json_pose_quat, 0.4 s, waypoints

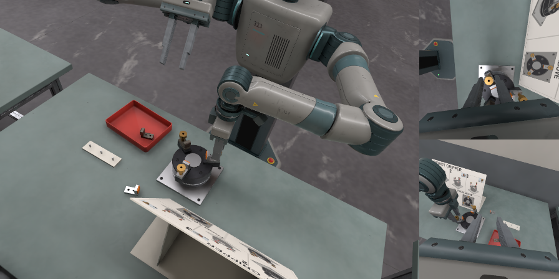R 555 -129 355, 69 20 -69, 27 -96 -1, 44. L 588 71 146, 0 0 -100, 97 23 0, 33. Base. Camera 1063 237 805, -58 -25 -77, -52 84 12
{"right": {"position": [0.555, -0.129, 0.355], "rotation": [0.056, -0.912, -0.123, -0.387], "gripper": 0.044}, "left": {"position": [0.588, 0.071, 0.146], "rotation": [0.001, 0.621, 0.784, 0.001], "gripper": 0.033}, "base": [0.000, 0.000, 0.000]}

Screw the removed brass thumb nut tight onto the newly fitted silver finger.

{"left": {"position": [0.587, 0.071, 0.146], "rotation": [-0.001, 0.140, 0.990, 0.001]}}
